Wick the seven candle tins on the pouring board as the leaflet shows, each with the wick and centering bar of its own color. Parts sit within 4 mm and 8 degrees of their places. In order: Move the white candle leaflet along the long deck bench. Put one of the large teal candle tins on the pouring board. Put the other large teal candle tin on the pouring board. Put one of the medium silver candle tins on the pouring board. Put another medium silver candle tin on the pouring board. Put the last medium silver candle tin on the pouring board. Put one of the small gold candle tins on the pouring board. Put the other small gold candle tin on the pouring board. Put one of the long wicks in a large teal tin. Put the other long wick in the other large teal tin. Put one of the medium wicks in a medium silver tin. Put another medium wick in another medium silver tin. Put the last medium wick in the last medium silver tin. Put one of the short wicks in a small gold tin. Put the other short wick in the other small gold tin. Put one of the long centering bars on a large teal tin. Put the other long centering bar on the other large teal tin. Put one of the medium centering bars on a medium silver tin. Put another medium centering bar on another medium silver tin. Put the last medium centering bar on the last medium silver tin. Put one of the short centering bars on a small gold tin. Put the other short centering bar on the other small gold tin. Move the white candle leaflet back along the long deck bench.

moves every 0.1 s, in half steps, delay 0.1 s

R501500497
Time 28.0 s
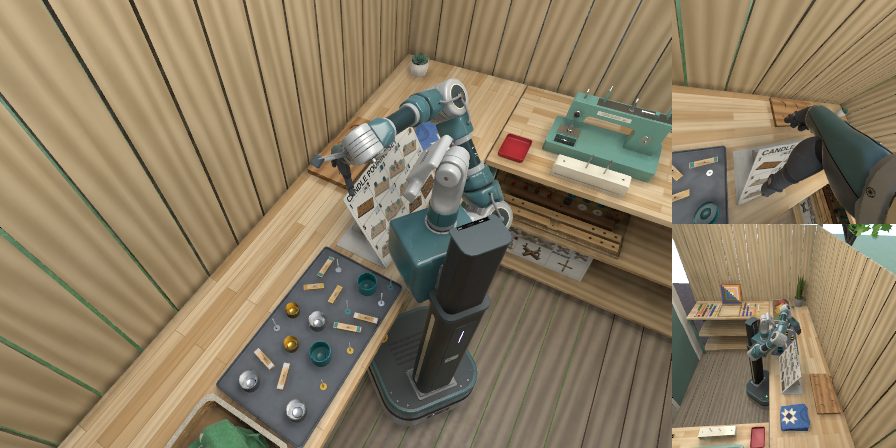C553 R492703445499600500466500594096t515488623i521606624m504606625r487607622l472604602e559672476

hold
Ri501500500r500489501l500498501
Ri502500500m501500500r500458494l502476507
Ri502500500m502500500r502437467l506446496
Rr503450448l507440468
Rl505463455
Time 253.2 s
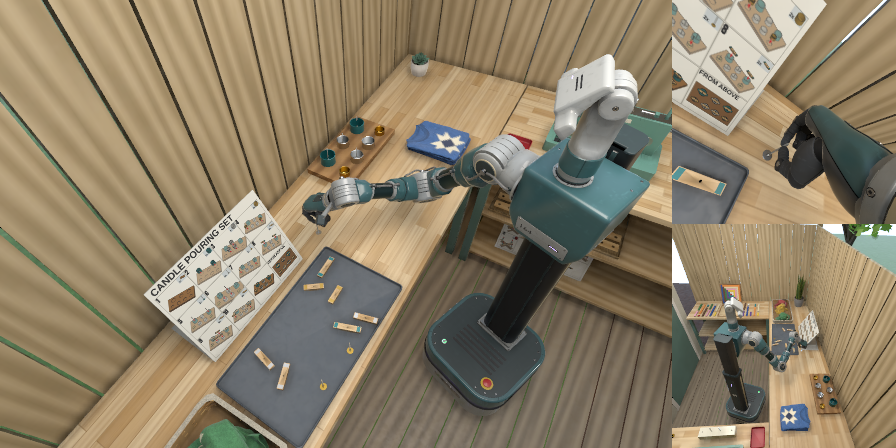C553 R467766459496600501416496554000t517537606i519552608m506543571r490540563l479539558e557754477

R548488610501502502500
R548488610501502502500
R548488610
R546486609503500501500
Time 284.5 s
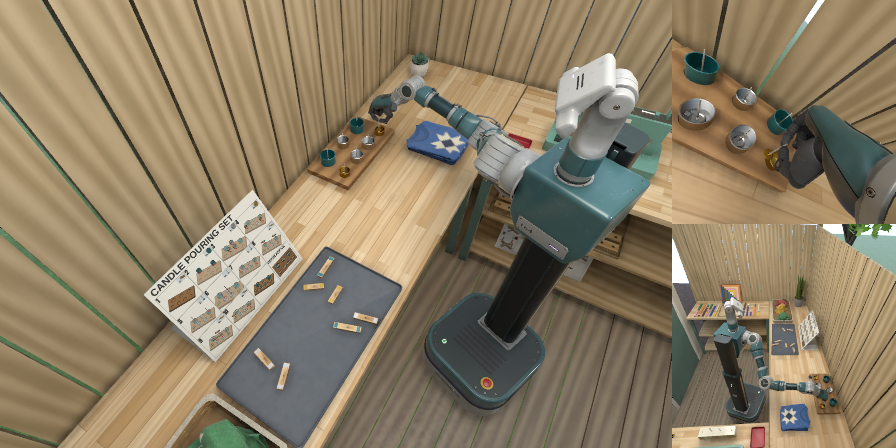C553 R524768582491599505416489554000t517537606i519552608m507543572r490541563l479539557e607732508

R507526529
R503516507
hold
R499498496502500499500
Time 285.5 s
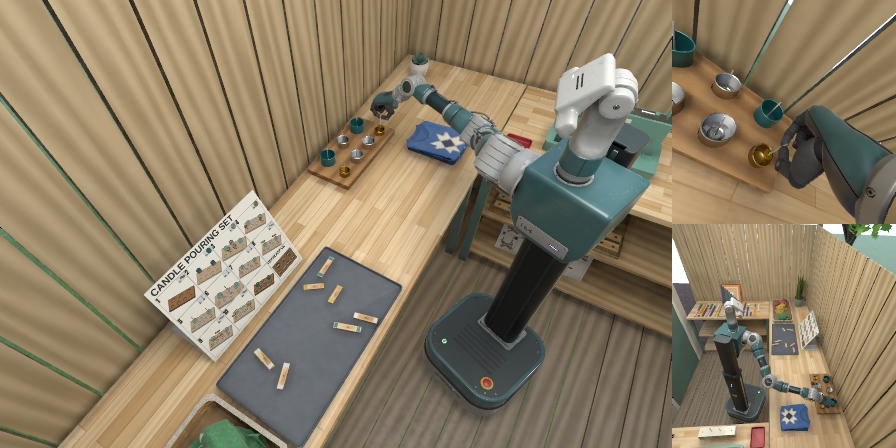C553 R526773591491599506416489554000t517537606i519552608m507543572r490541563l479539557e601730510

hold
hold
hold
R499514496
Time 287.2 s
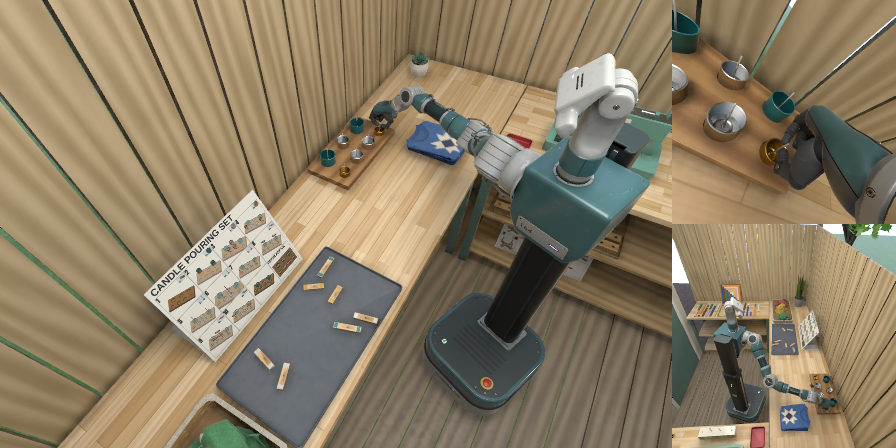C553 R525782590490599506416488554002t517533606i519556608m507543572r490541563l479539557e599734508

hold
Rt501501500r500500501
Rm499500501
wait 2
R501482497
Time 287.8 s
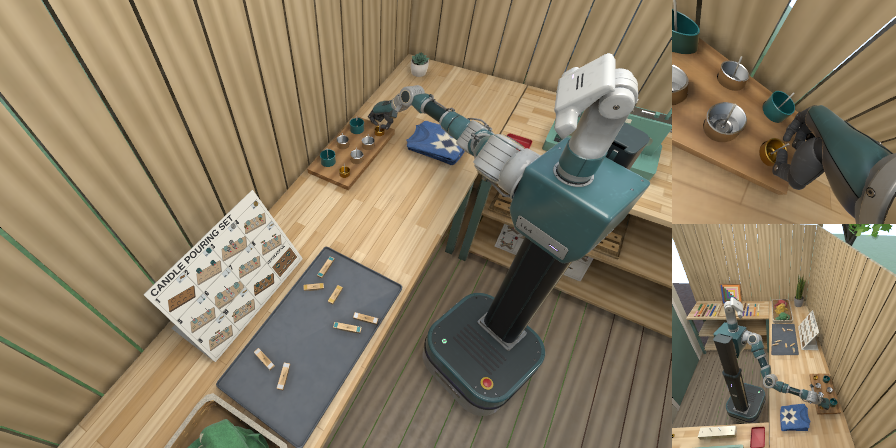C553 R525782590490599506416488554006t518532606i518562608m506543574r490541565l478539559e599734508

R500464496
R499440492499500496500
R496428484494500491500
R489428478493500488500e490470519
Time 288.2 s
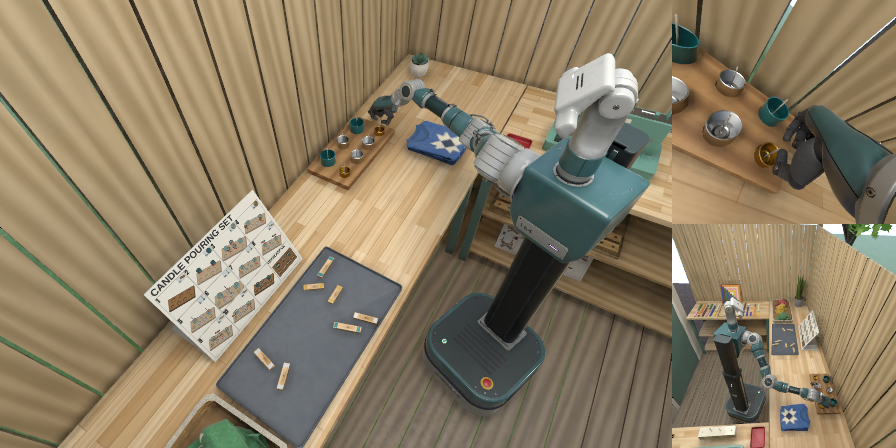C553 R525774589491599505416490554006t518532606i518562608m506543574r490541565l478539559e601732509

R488442475492500486500e477482513
R490460476494500490500e476496505
R494474479495500493500e483502500
hold
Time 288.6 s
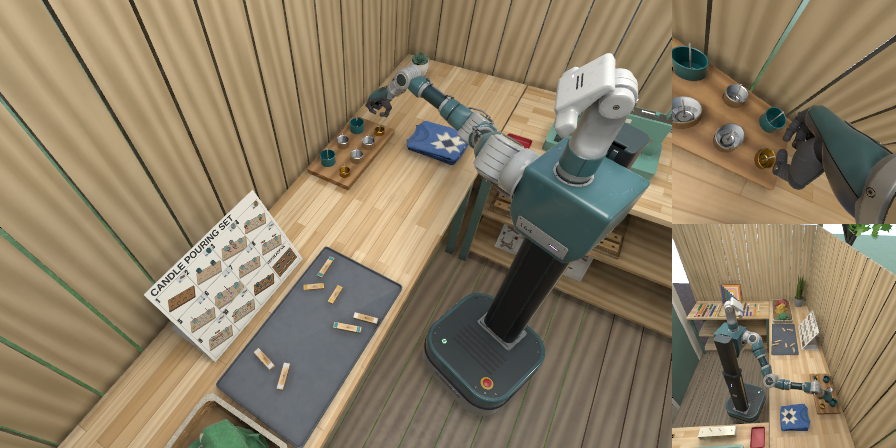C553 R523764585499600500416499554006t518532606i518562608m506543574r490541565l478539559e600728511

hold
hold
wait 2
Rt500497504i499504506m500500504
Rt500485514i499517515m499505523
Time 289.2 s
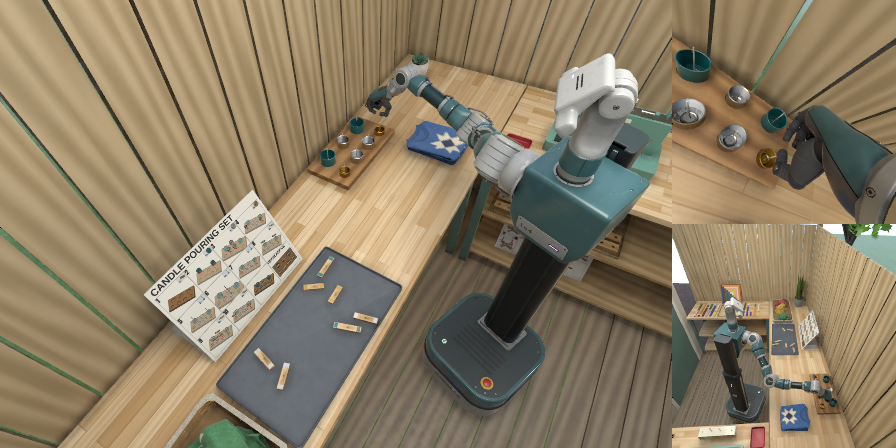C553 R523763584500600500416500554006t518532607i518562608m506543574r490541565l478539559e599729511

Rt501469517i501532516m499528543
Rt499466512i503534509m500552543
Rt498473503i503523501m501551526
Rt497486499i505510499m501536507
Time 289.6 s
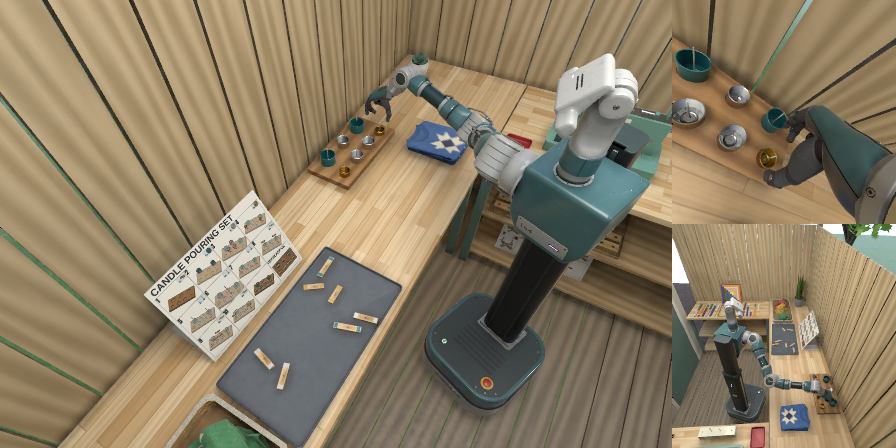C553 R523763584500600500416500554077t518498625i519600626m505581623r490541565l478539559e599729511

Rt498493498i504504499m501517500
hold
hold
R491500473t500509501i500494501m500494500
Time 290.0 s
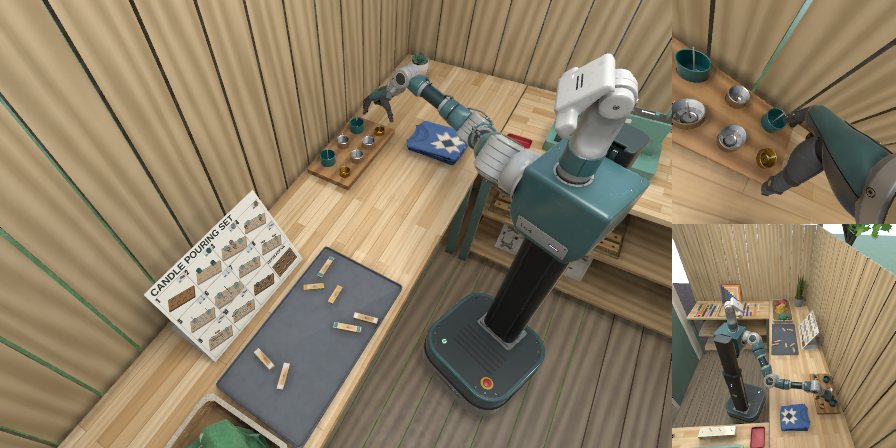C553 R523763584500600500416500554096t515488623i524606624m506606625r490541565l478539559e599729511

R483502447t500515502i500488501m500488500
R473504416t500517501i500488500m500488500
R468506399t500514500i500489500m500488500
R462508388500498500500t500512500i500488500m500488500
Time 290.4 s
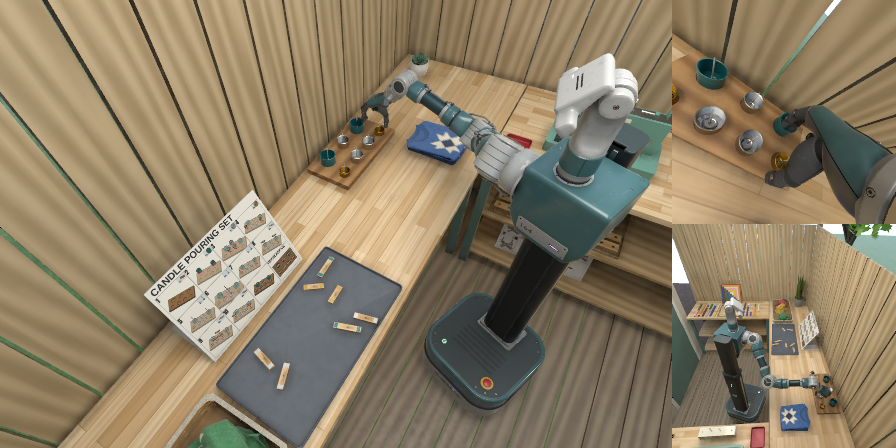C553 R520764573500600500416500554074t515504624i523593625m506594625r490541565l478539559e602732508

R461508386t500513500i500487500m500488500
R460508385t500513500i500489500m500488500
R462508384498498501500t500511500i500488500m500488500
R462508384t500507500i500489500m500488500
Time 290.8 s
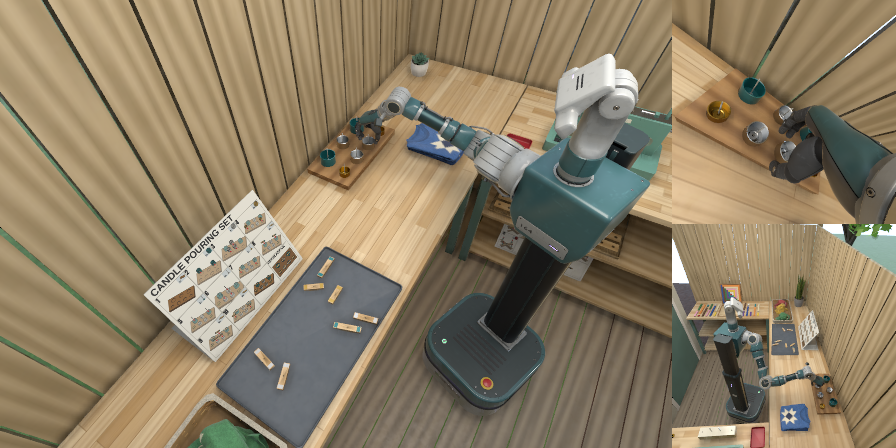C553 R511766547500600500416499553040t515521624i523576626m506576625r490541565l478539559e605741501

R461508386t500499500i500499500m500499500
R461508386499498498500t500499500i500498500m500499500
R461508386t500500499m500499500
R463508386500496500500t500502500i500497500m500496500r500500499l501500499
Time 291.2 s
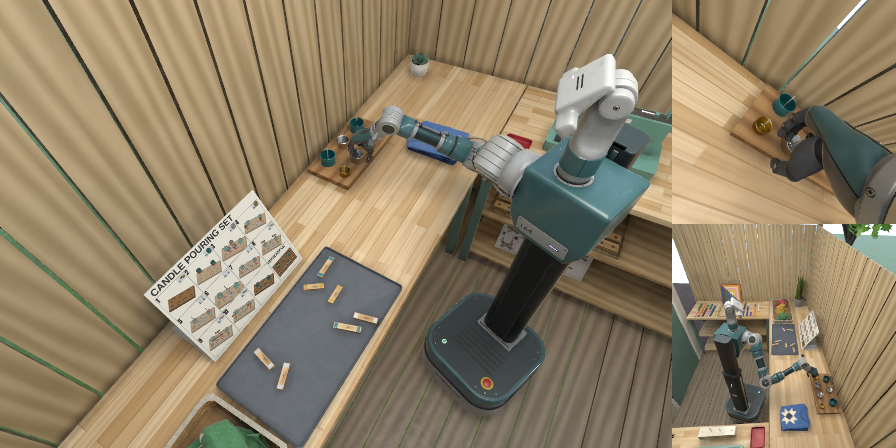C553 R504767527500600500415500553035t515522624i523571626m506572625r490541565l478539559e603746498

R461508386t500499500i500499500m500499500r500499501l501500500
R463508386t500501500i500499500m500499500r500499500
R461506386t500501500m500499500r500500501l500500501
R463508386497498499500i500499500r500500499l500501500
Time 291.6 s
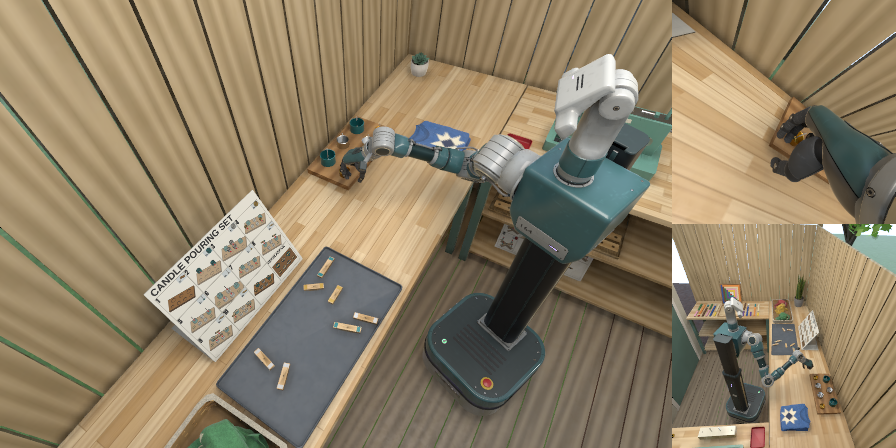C553 R497769505500600501414499552031t515523624i523569625m506570625r490540566l479539559e597751494

R463508386t500501500i500499500m500499500l500500499e447514485
R463508386500498500500t500501500r500500501l500499500
R463508386500498500500t500501500i500499500m500499500r500501500l500499500
R463506386i501500500r500500501l500500501
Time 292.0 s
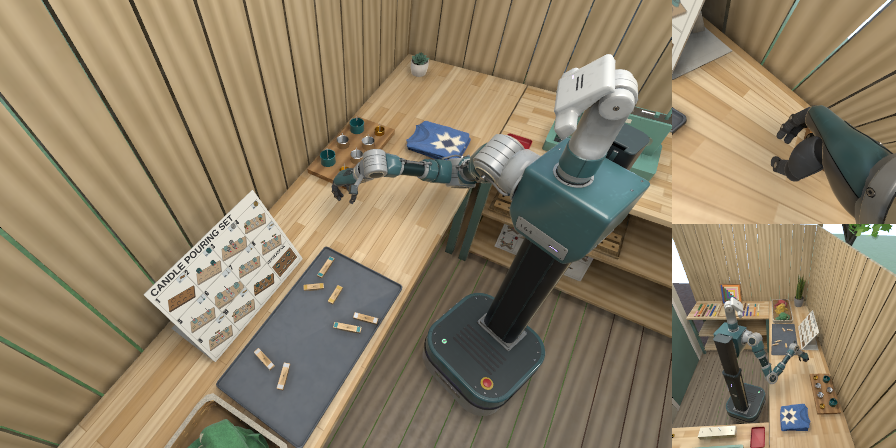C553 R489771482500600500414500551029t515525624i523568625m506569625r490540566l479539559e587754490

R463506386500498500500
R463508386500496500500i500501500
R463508386e429510457
R464508387
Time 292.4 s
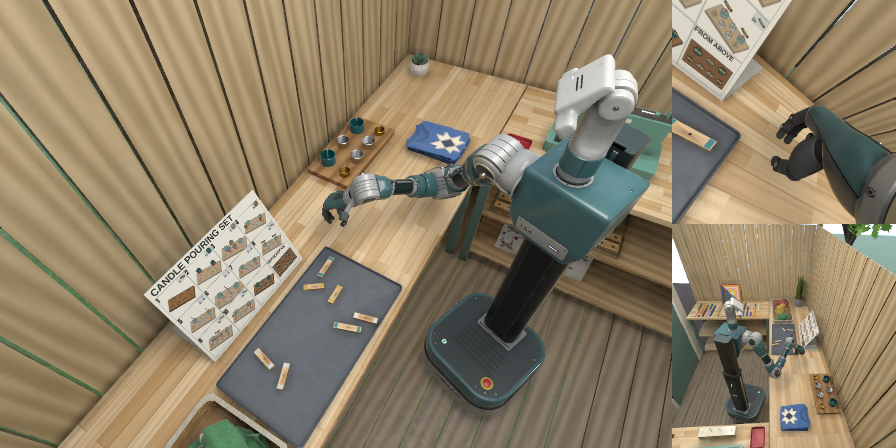C553 R481773459500600500413500550028t515525624i524568625m506568625r490540566l478539560e573758483

R464506389m500501500
R468510394
R474512407
R482516434
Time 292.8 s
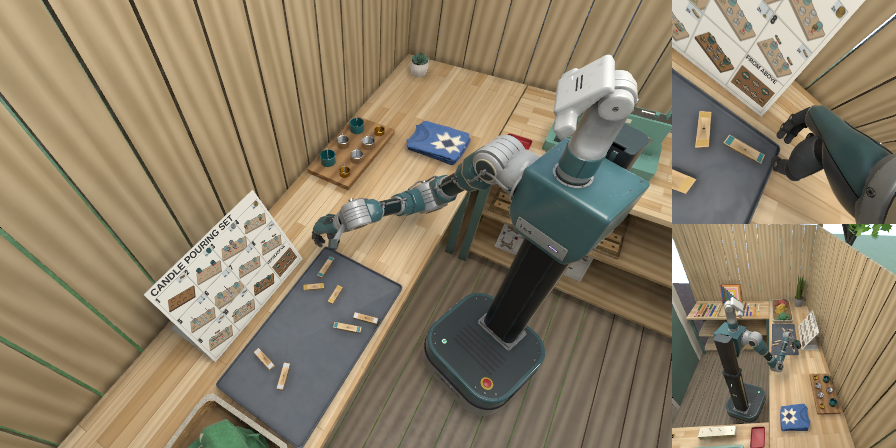C553 R474775438500600500413500550029t515525624i524569625m506569625r490540566l478539560e560760471

R491518462
R498512484
hold
R502500499
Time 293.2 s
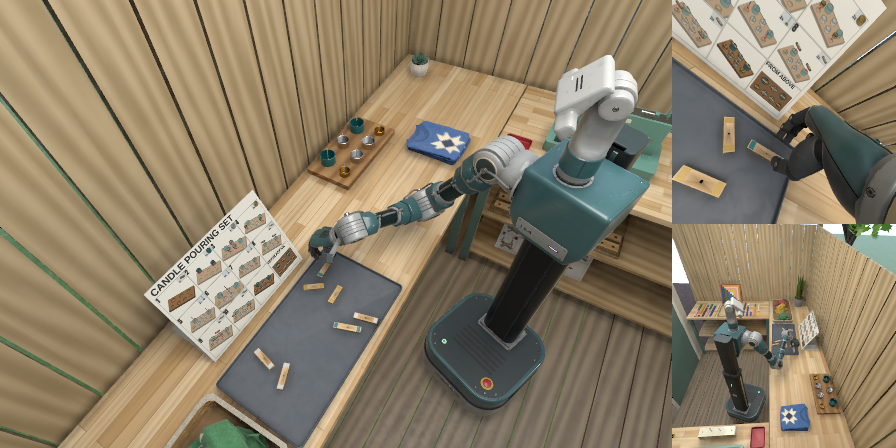C553 R472778430500600500413500550029t515525624i524569625m506569625r490540566l478539560e556761464

hold
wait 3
R505498502
hold
R505498502
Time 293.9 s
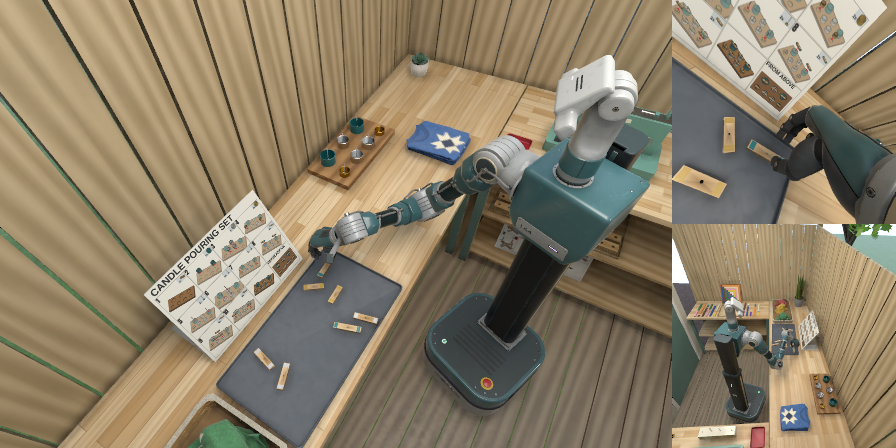C553 R472778431500600500413500550029t515525624i524569625m506569625r490540566l478539560e556761464

hold
hold
hold
R502516499
R502534499
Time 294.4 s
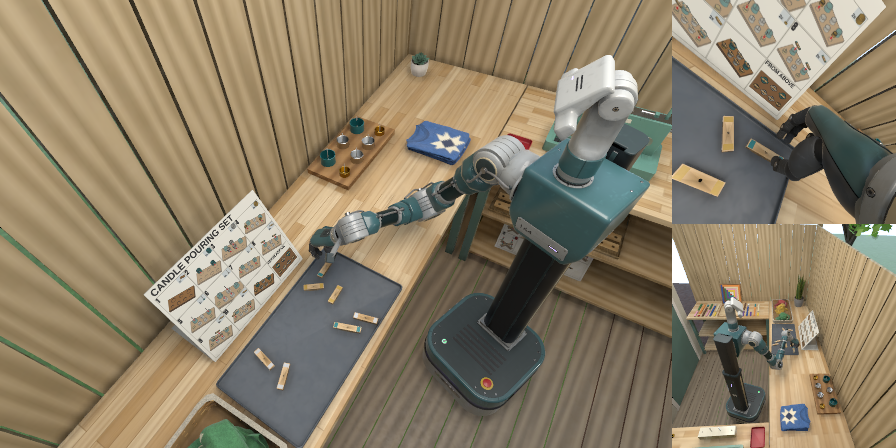C553 R472778431500600500413500550029t515525624i524569625m506569625r490540566l478539560e557761465

R504552499500502500500e517506504
R504554499
R504548499
R504534499
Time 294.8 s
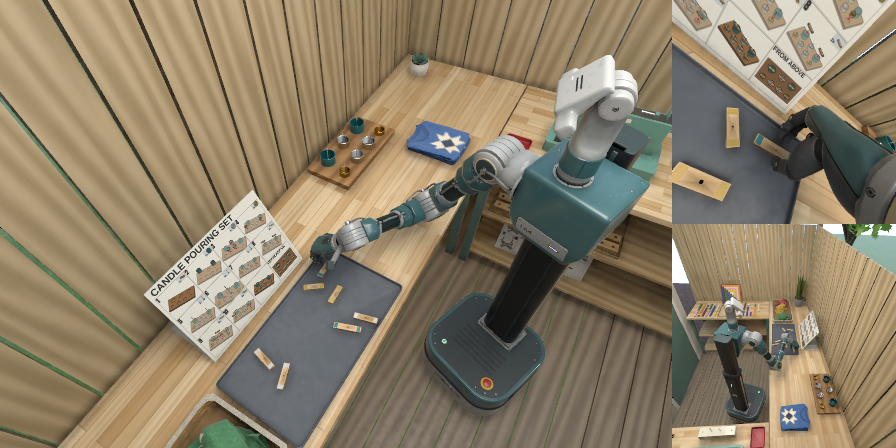C553 R472788431500600500414500550029t515525624i524569625m506569625r490540566l478539560e560762465

R502516499
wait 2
R502500499
R502496499t500502500i500498500m500498500
Rt500508500i500492500m500492500
